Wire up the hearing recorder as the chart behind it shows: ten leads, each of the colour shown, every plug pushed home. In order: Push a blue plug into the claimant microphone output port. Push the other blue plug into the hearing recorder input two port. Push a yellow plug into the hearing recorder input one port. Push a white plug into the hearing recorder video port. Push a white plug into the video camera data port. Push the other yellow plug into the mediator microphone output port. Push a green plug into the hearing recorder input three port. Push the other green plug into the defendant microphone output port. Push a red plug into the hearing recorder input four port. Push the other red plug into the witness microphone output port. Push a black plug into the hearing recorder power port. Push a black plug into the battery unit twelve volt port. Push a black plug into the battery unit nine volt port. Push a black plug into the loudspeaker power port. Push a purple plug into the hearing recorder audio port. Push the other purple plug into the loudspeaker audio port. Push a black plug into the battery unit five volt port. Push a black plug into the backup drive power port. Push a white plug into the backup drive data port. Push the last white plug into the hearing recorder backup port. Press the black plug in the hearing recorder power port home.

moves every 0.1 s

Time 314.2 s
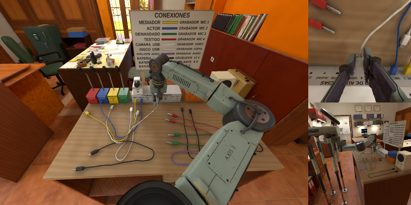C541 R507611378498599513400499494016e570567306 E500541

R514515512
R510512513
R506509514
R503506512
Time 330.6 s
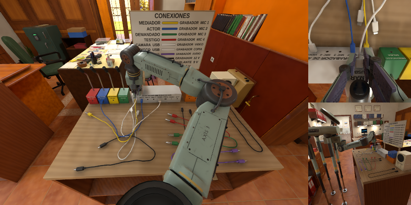C541 R476601387498597523400499495016e550558322 E500541

R500500505
hold
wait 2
R500500504
R500501502
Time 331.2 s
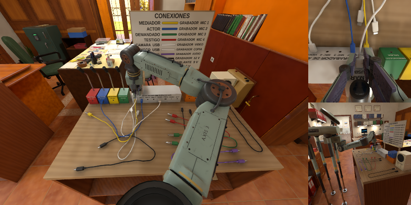C541 R476601387498597523400499495016e550558322 E500541

R500501501
R500501500
hold
hold
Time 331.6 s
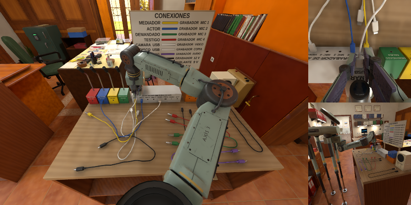C541 R476601387498597524400499495016e550559321 E500541

R500500500500500500514
R500500500500500500512
hold
hold
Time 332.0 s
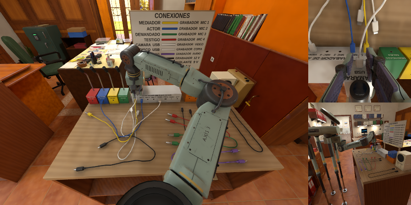C541 R476601387498597524400499495029e550559321 E500541

hold
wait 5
R500499499
R500496497
R501492493
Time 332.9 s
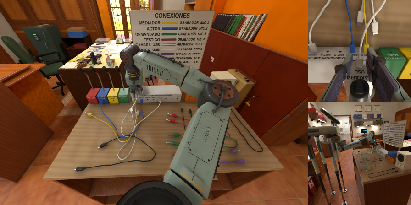C541 R476600386498597524400499495028e551558321 E500541

R501487489
R497484485500499500500
R490482482500497500500
R481487481500494499500e493490500
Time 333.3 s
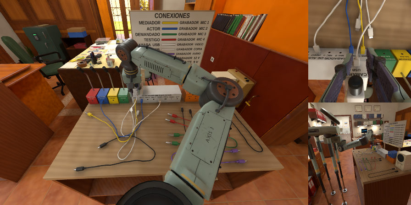C541 R474593379497597525400499492028e551555320 E500541

R474494485499492499500
R469500486499490500500
R470501488499490500500
R470502487499490500500e484498509
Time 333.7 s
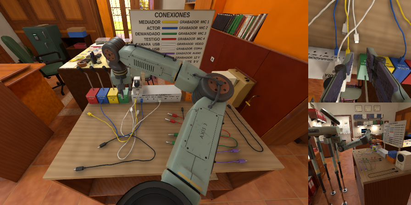C541 R462592374495597523402500479028e546554323 E500541

R470501487499490500500
R469502487500490500500
R469504489500489500500
R472507491499489500500
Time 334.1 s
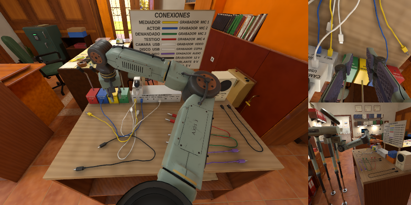C541 R449594369492597522407500464028e538554327 E500541

R473508493499489500500e482503509
R473509495500489500500
R474509496500488500500
R475511497500488500500
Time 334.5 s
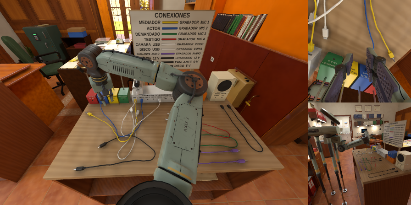C541 R438598366489598519414500449028e531556330 E500541

R475511499500488500500
R475510499500488500500e481506507
R474510499500487500500
R475510498500488500500
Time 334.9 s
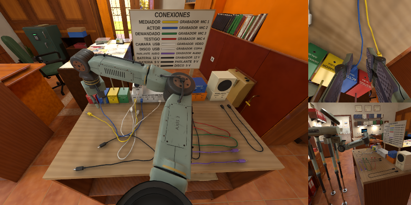C541 R427602366486598517424500434028e523559334 E500541

R475509498500488500500
R475509499500488500500
R476510499500488500500e481505505
R476511499500488500500
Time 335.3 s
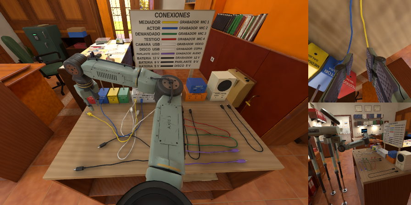C541 R417606365484598513437500422028e514562336 E500541

R476510499500488500500
R478509500500490500500
R483507500500492500500
R488505500500494501500
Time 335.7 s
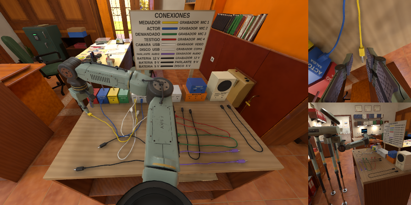C541 R409610365483598511448500414028e506565337 E500541

R492503500500496501500
R496502500500498500500
R498501500
hold
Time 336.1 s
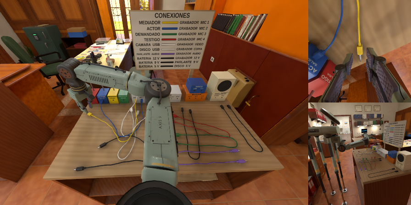C541 R407611365482598510451500413028e504566338 E500541

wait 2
R501502500
R501505500500499500500
R500509500500498500500e503502500
R500512499500497500500
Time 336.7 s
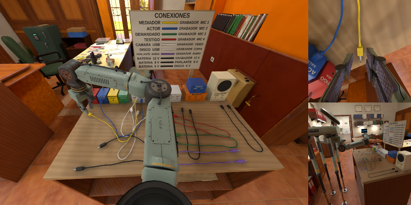C541 R407613365482598510452500412028e505567338 E500541

R502517499500497500500
R502520499500497501500
R502520500
R501515500500499500500
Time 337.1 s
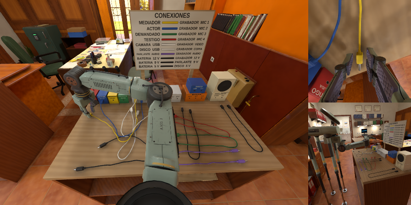C541 R408620365481598509455500411028e507571338 E500541

R500510499
R499505499
R500502500
hold
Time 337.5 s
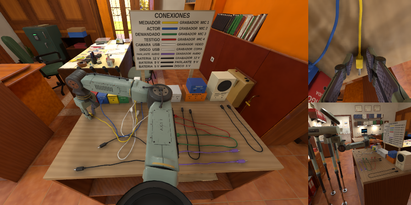C541 R408623365481598509455500410028e507573339 E500541

hold
hold
R500500500500500500481
hold
hold
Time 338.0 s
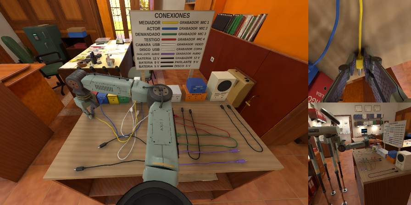C541 R408623365481598509455500410015e507573339 E500541

hold
hold
hold
hold
hold
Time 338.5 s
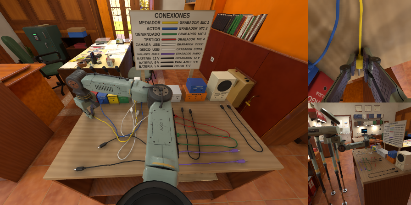C541 R408623365481598509455500410014e507573339 E500541

R500497499
R500493499
R500486499e500490499
R500481499500501500500
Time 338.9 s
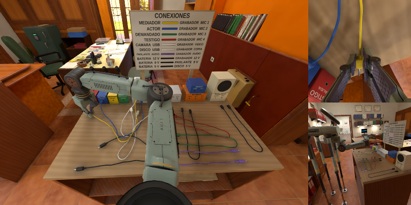C541 R408620364481598509455500410014e507572338 E500541

R502475498500503500500
R505474498500506500500
R509480499500510500500
R511489500500513500500e508488497
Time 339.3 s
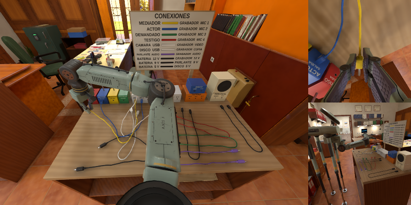C541 R410610364482598511446500416014e508566338 E500541

R512496500500515500500
R512497501500515500500
R511498500499515500500
R511498501499515499500
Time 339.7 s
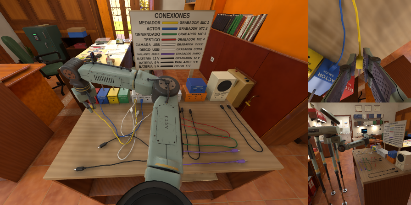C541 R415609364485598515429499430014e512563337 E500541

R512498500500515499500
R512497500500515500500
R512497500500515500500e508492497
R512498501500515500500
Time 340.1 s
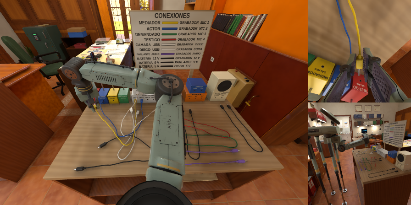C541 R420608364489598518415500447014e514561336 E500541

R512499502500515499500
R512501503500514499500
R513503505500515500500
R513506506500514500500
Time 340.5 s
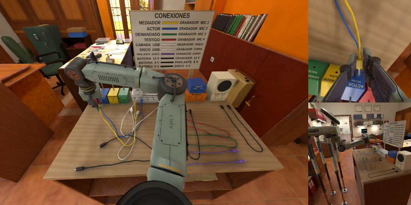C541 R425609366493598520406500466014e517560335 E500541

R514508507500514500500e507498498
R514509507500512500500
R513509508500511500500
R511508508499510500500
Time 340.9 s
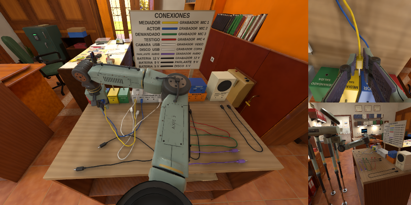C541 R431612369497598520402500483014e520560334 E500541

R509508508499509499500
R508507509500508499500
R506507511501505500500
R503507513501503500500
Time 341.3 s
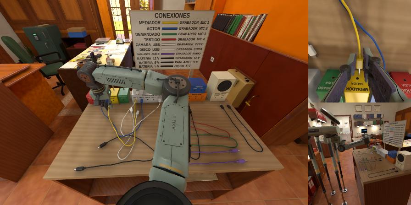C541 R434615373499598521400501492014e521561335 E500541

R501505513
R500504511500501500500
R501502507
R500502505
